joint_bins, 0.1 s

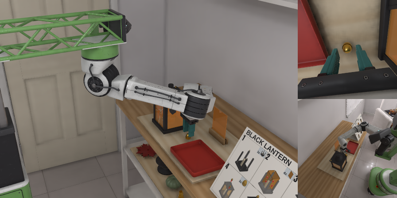R joints 45 80 -106 96 -102 75 -123, 775 38 53, 0 0 -100, 6 100 0, 42. Torso joints 443. Base. Camera -63 -1167 949, 41 80 -44, 89 -46 -1

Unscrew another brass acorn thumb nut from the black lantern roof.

131 134 135 137 130 131 143 115 127 128 128 128
